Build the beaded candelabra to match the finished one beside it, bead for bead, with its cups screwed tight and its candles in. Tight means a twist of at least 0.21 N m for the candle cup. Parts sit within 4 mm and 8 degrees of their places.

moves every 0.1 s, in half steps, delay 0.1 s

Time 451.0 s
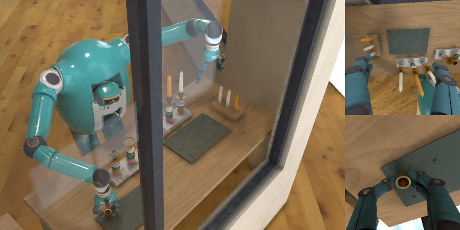C542 R435851475500600500592500538022t500479645i512518647m488519647e367781504 L547765608500600500426500433126t500575645i512426647m488426647e531740673

R499470502
R499462502t500508498i500495498m500494498
R499456502i500494498m500493498
R502452501500498500500t500509497m500492497
R504454504499492502500
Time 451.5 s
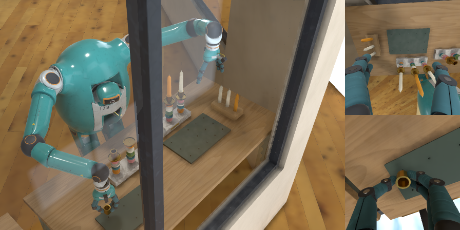C542 R435842476500600500592500538022t500479646i512517646m488519647e365777503 L547765608500600500426500433126t500575645i512426647m488426647e531740673

R506458510500488500500
R510466516500480500500
R512474521500474500500
R513480524500470500500
R513478524500466500500
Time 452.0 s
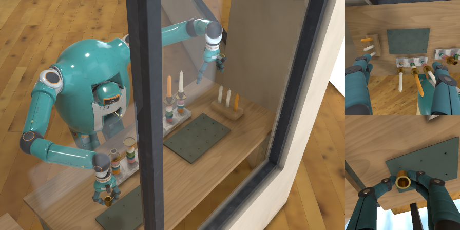C542 R437832479500600500586500552021t500480646i512517646m488518646e366773502 L547765608500600500426500433126t500575645i512426647m488426647e531740673

R514478525500466500500
R515480523500466500500
R514480525502466501500e510486498
R513480524502466501500
R511480523500468500500
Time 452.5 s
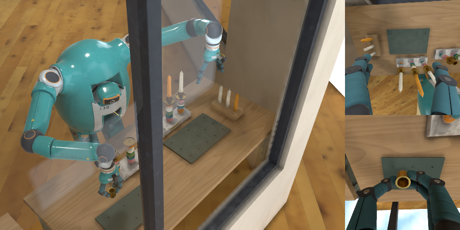C542 R441826486500600500564500576021t500480646i512517646m488518646e368770502 L547765608500600500426500433126t500575645i512426647m488426647e531740673

R512480526500466500500
R513480527500466500500
R514480525500466500500
R514480525500466500500
R514480525500466500500
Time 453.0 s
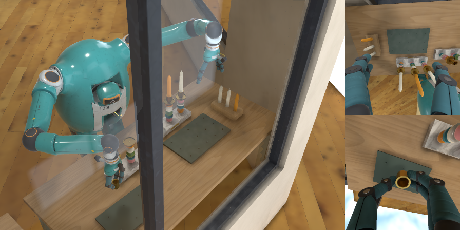C542 R444821493500600500537500593021t500480646i512517646m488518646e370768502 L547765608500600500426500433126t500575645i512426647m488426647e531740673

R513482524500468500500
R513482522500468500500
R513482522502466501500
R513482524502466501500
R514482525500466500500
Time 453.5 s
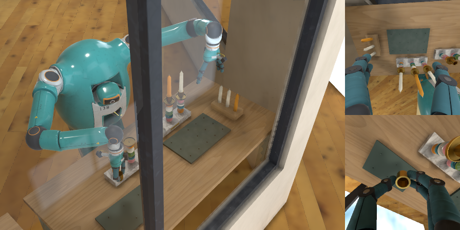C542 R448816499500600500505500600021t500480646i512517646m488518646e374766502 L547765608500600500426500433126t500575645i512426647m488426647e531740673

R514480525500466500500
R513480524500468500500
R513482524500466500500
R514482525500466500500e516484504
R513478524500466500500
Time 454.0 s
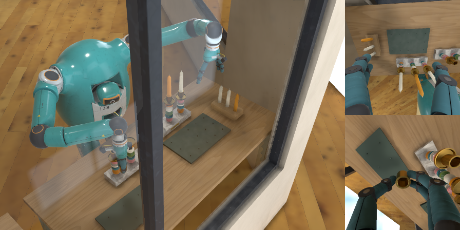C542 R451811506500600500473500596021t500480646i512517646m488518646e378764503 L547765608500600500426500433126t500575645i512426647m488426647e531740673

R510480525500468500500
R509486527500468500500
R510488529500466500500
R508492533500466500500
R502496537500466500500
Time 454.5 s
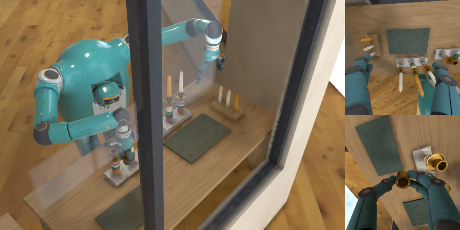C542 R455806513500600499443500582021t500480646i512517646m488518646e382761503 L547765608500600500426500433126t500575645i512426647m488426647e531740673

R498496539500466500500
R498498539502466501500
R498498539502466501500
R497498537500468500500
R498498535500468500500
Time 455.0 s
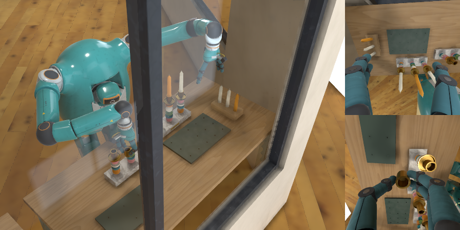C542 R455806524500600500420500560021t500480646i512517646m488518646e384762504 L547765608500600500426500433126t500575645i512426647m488426647e531740673

R499498538500466500500e508484502
R498498539500466500500e508474502
R498498539500466500500
R499498538502466501500
R499498538502466501500
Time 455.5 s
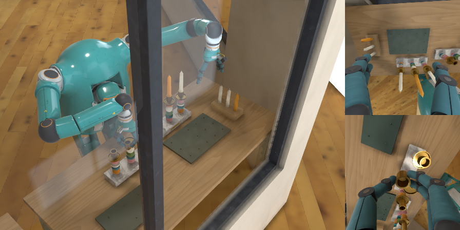C542 R454805534500600499405500531021t500480646i512517646m488518646e387759505 L547765608500600500426500433126t500575645i512426647m488426647e531740673

R498496539500468500500
R498496539500468500500
R499498538500466500500
R498500535500468500500
R498504530500472500500
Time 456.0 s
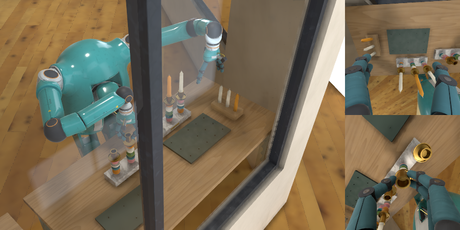C542 R454805545500600499400500500021t500480646i512517646m488518646e392759506 L547765608500600500426500433126t500575645i512426647m488426647e531740673

R499508524502480501500
R498510517502486501500
R500510509500492500500e504498502
R501508503
hold
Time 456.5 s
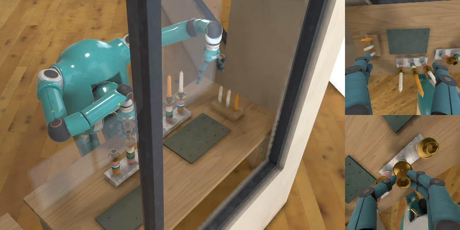C542 R454807551500600500402499482021t500480646i512517646m488518646e395760507 L547765608500600500426500433126t500575645i512426647m488426647e531740673

hold
R500500500
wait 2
R500502500t500508498m500491497
R500504500
R500504500
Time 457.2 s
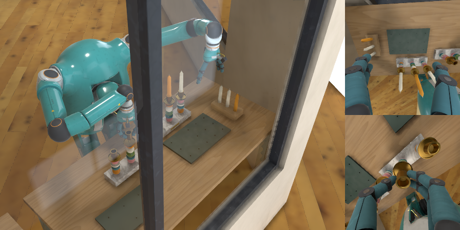C542 R454808551500600500402500482021t500479646i512517646m488518646e395760507 L547765608500600500426500433126t500575645i512426647m488426647e531740673

R500504500
R500504500
R500504500
R500504500
R500506500
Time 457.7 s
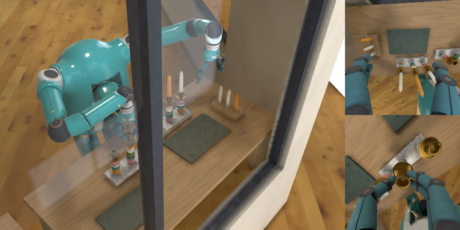C542 R454809551500600500402500482021t500479646i512517646m488518646e395761507 L547765608500600500426500433126t500575645i512426647m488426647e531740673

hold
R500504500
R500504500
R500504500
R502504501
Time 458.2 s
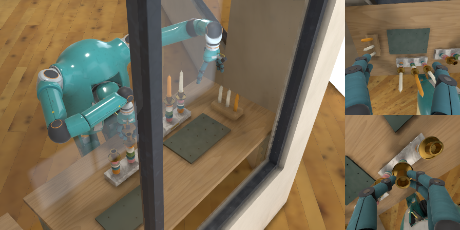C542 R454810551500600500402500482021t500479646i512517646m488518646e394762507 L547765608500600500426500433126t500575645i512426647m488426647e531740673

R502504501
R500504500
R500506500
R500506500
R502504501
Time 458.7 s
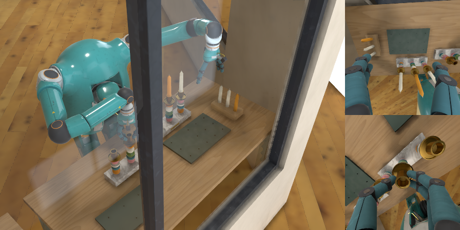C542 R454812551500600500402499482021t500479646i512517646m488518646e395763507 L547765608500600500426500433126t500575645i512426647m488426647e531740673

R500498500
R502498501
hold
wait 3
R502500501500504500500
R502500501500530500500
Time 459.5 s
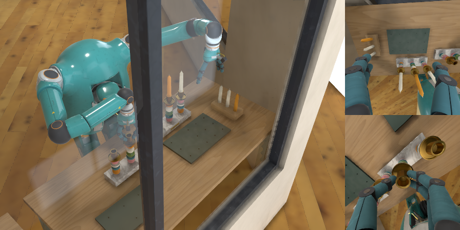C542 R454812551500600500402500482021t500480646i512517646m488518646e394763507 L547765608500600500426500433126t500575645i512426647m488426647e531740673

R502500501500560500500
R502502501500576500500
R502502501498580499500
R502502501498580499500
R502502501501580498500
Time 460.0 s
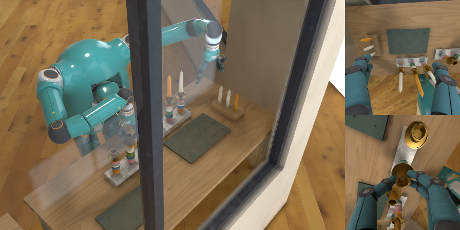C542 R454812551500600499409500541021t500480646i512517646m488518646e395763507 L547765608500600500426500433126t500575645i512426647m488426647e531740673

R502502501501580498500
R502500501500580500500
R502500501500580500500
R502502501500582500500
R502500501500580500500
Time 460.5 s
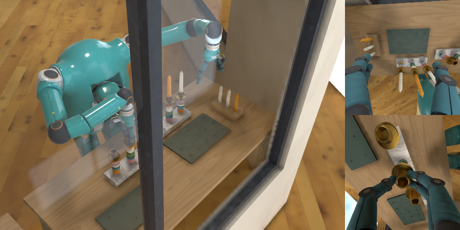C542 R453812551500600500461500592021t500480646i512517646m488518646e394763507 L547765608500600500426500433126t500575645i512426647m488426647e531740673

R502500501498580499500
R502502501499580497500
R502500501501580498500
R503500499500582500500
R503502499500582500500
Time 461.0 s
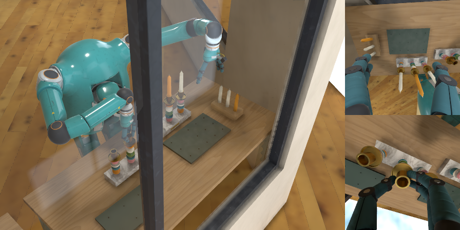C542 R453812551500600500535500594021t500479646i512517646m488518646e394763507 L547765608500600500426500433126t500575645i512426647m488426647e531740673

R502500501500580500500
R502500501500580500500
R503502499498580499500
R500500500499578497500
R500500500501580498500
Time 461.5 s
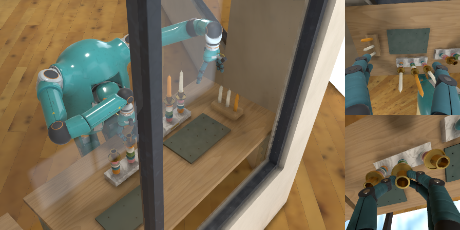C542 R453812551500600499589501545021t500479646i512517646m488517646e395763507 L547765608500600500426500433126t500575645i512426647m488426647e531740673

R501502498500580500500
R502502501500580500500
R502500501500580500500
R500500500500578500500
R500502500498578499500
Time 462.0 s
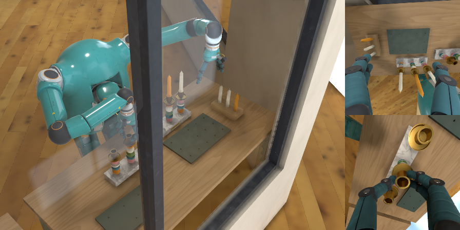C542 R453812551500600500596500471021t500479646i512517646m488517646e394764507 L547765608500600500426500433126t500575645i512426647m488426647e531740673

R500502500498578499500
R502500501500580500500
R502502501501580498500
R500502500501580498500
R500500500500580500500
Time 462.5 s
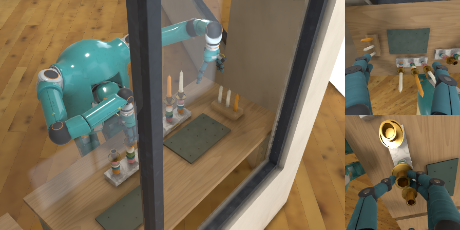C542 R454812551500600499550499414021t500479646i512517646m488518646e395764507 L547765608500600500426500433126t500575645i512426647m488426647e531740673

R502500501500578500500
R502502501498578499500
R502502501498580499500
R502500501500580500500
R502500501501576498500
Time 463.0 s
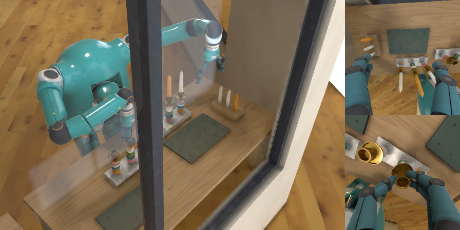C542 R454812551500600499477499403021t500479646i512517646m488518646e395764507 L547765608500600500426500433126t500575645i512426647m488426647e531740673

R502500501501548498500
R502500501500518500500
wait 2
R502502501t500505498i500497499m500495498
Rt500501500i500499500m500499500
Rt500498500i500501500m500501500
Rt500497500i500503500m500502500
